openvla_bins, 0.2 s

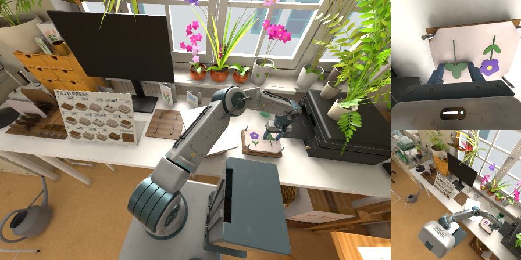R 428 45 860, 0 61 80, -99 -10 8, 59. Base. Head -80 53. Camera 775, 0 -61 -80

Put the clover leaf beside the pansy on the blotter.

128 128 128 128 128 128 167 128 128 128 128 128
